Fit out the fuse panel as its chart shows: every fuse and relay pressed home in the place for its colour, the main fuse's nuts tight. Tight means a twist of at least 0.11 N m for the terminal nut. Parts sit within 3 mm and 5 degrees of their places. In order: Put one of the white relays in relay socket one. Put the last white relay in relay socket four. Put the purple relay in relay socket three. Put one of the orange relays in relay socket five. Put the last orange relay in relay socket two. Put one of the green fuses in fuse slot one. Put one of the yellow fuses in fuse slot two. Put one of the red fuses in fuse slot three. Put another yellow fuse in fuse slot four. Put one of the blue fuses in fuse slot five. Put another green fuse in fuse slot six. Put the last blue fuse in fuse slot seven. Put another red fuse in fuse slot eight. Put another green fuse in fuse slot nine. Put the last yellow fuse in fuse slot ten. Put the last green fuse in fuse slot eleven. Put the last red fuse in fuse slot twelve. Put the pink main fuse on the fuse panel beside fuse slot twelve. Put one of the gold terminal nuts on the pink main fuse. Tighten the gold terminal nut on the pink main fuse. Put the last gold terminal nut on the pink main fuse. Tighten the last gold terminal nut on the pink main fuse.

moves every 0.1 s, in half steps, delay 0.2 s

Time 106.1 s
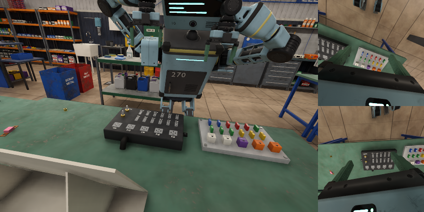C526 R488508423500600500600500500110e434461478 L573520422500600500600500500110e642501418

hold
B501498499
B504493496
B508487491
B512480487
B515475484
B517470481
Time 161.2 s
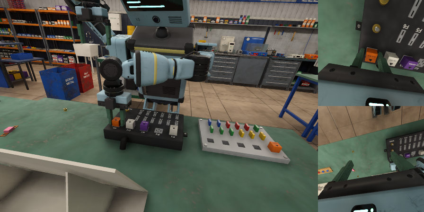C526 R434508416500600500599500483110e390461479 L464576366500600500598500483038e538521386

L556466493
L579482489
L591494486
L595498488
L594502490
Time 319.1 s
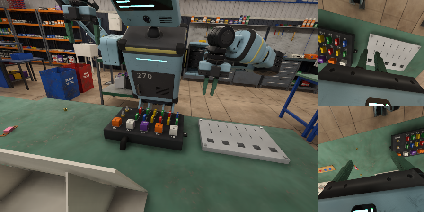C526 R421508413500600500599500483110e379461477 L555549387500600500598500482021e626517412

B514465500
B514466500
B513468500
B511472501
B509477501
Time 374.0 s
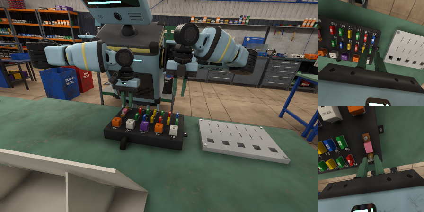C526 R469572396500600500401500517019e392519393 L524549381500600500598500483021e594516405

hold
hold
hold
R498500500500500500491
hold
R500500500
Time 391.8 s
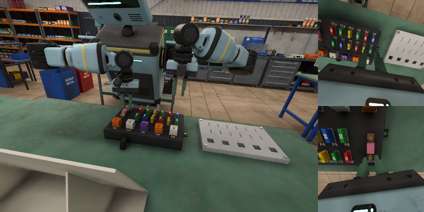C526 R468573396500600500401500486020e391520393 L524549381500600500598500483021e594517405

R500500500500488500500
hold
R500500500500500500490
hold
hold
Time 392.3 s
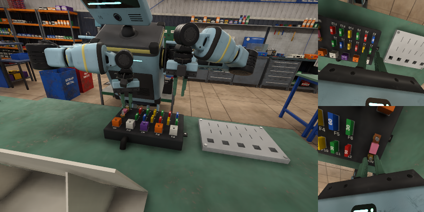C526 R468573396500600500406500466020e391520393 L524549381500600500598500483021e594517405

hold
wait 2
R502500500500520500500
R504500499500540500500
R504500499500554500500
R504500499500562498500
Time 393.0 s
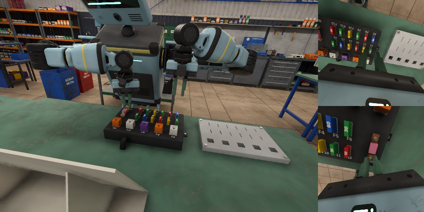C526 R468573396500600500403500475012e391520393 L524549381500600500598500483021e594517405

R504500499500566498500
R504498499500566500500
R502498500500562500500
R502498500500556500500
R502498498500552500500
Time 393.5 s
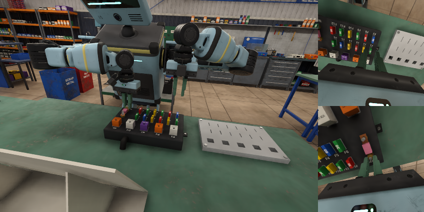C526 R469573396500600500405500532013e392520393 L524549381500600500598500483021e594517405

R502498498500546500500
R500498498500528500500
hold
R498498500
hold
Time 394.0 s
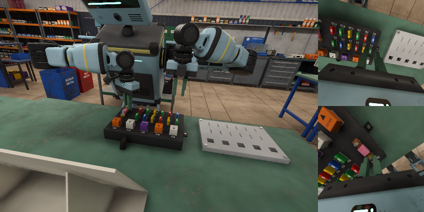C526 R469573396500600500423500564012e392519393 L524549381500600500598500483021e594517405

R498498500500500500507
hold
hold
hold
R500500500500496500500
R500500500500476500500
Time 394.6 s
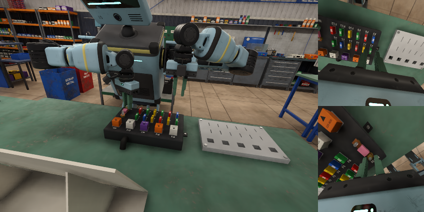C526 R469573396500600500424500565019e392519393 L524549381500600500598500483021e594517405

R498500502500454500500
R496502503500434500500
R496502501500420500500
R496500499500416500500e496498501
R496500499500418500500
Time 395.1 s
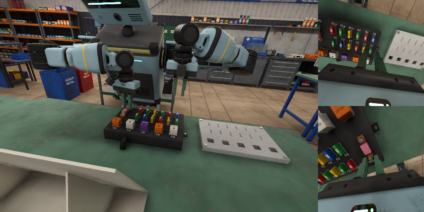C526 R469573396500600500405500531019e392520393 L524549381500600500598500483021e594517405

R498500500500428500500
R498500500500442500500
R500500500500466500500
R500500500500488500500
hold
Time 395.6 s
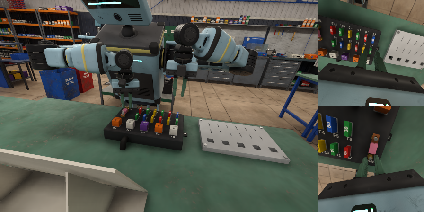C526 R468573396500600500405500468019e391520393 L524549381500600500598500483021e594517405

R500500500500500500490
hold
hold
hold
hold
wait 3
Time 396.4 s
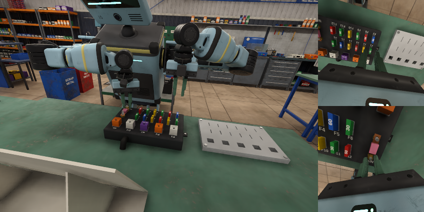C526 R468573396500600500406500466013e391520393 L524549381500600500598500483021e594517405

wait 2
R500500502500520500500
R502500502500540500500
R502500502500554500500
R504500501500562500500
R504500501500564500500
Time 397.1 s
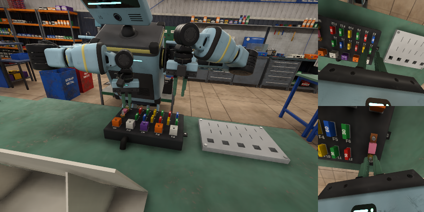C526 R468573396500600500401500484013e391520393 L524549381500600500598500483021e594517405

R504500499500564500500
R504500499500562500500
R504500499500558500500
R502500500500552500500
R502500500500544500500
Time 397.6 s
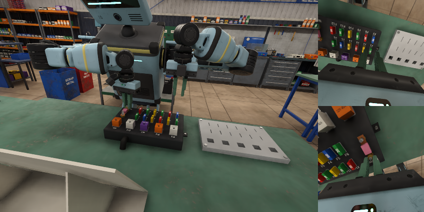C526 R469573396500600500409500542013e392520393 L524549381500600500598500483021e594517405

R502500500500528500500
hold
hold
R500500500500500500515
R500500500500500500507
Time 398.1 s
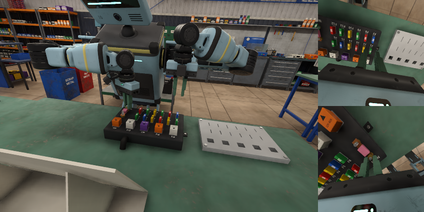C526 R469573396500600500424500564013e392520393 L524549381500600500598500483021e594517405

hold
hold
R500500500500496500500
R498500500500476500500
R498500500500454500500
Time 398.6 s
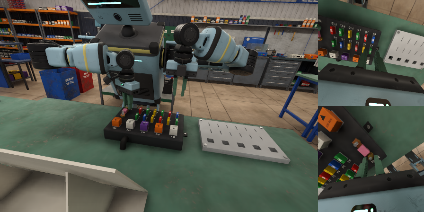C526 R469573396500600500423500564020e392520393 L524549381500600500598500483021e594517405

R498500500500434500500
R496500501500422500500e496496501
R496500501500418500500
R496500501500418500500
R496500501500428500500
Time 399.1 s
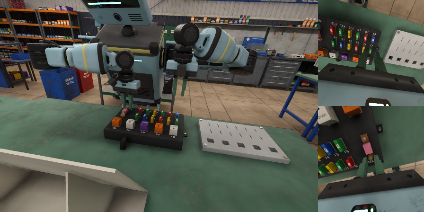C526 R469573396500600500401500516020e392520393 L524549381500600500598500483021e594517405

R496500501500440500500
R498500500500466500500
R500500500500488500500
hold
R500500500500500500490
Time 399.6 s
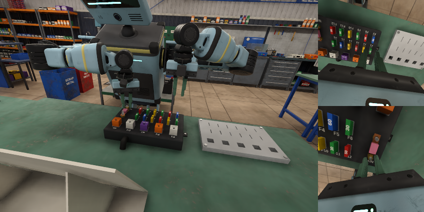C526 R468573396500600500406500466020e391520393 L524549381500600500598500483021e594517405

hold
hold
hold
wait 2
R502500500500520500500
R502500502500540500500
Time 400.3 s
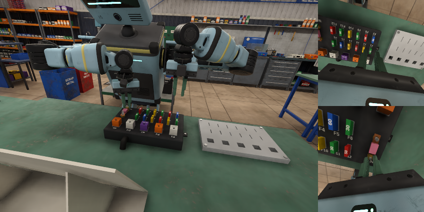C526 R468573396500600500406500466013e391520393 L524549381500600500598500483021e594517405

R502500502500554498500
R502500502500562500500
R502500500500564500500
R502500500500564500500
R502500500500562500500
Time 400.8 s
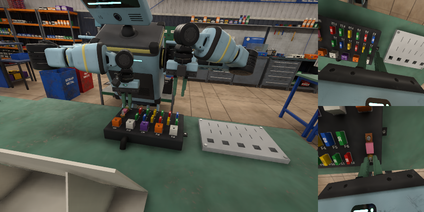C526 R468573396500600500400500508013e391520393 L524549381500600500598500483021e594517405

R502500500500558500500
R502500500500554500500
R502500500500546500500
R500500500500528500500
hold
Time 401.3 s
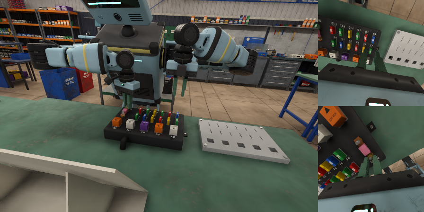C526 R469573396500600500419500558013e392520393 L524549381500600500598500483021e594517405

hold
R500500502500500500507
hold
hold
hold
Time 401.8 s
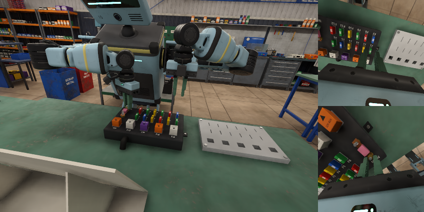C526 R469573396500600500424500565020e392520393 L524549381500600500598500483021e594517405

R500500500500494500500
R498500500500476500500
R496500501500454500500
R496500501500434500500e496496501
R496500501500422500500
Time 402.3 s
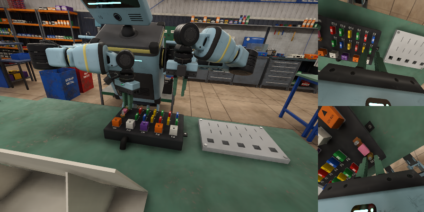C526 R469573396500600500417500555020e392520393 L524549381500600500598500483021e594517405

R496498501500418500500
R496500501500418500500
R498500498500428500500
R498500498500442500500
R500500500500466500500
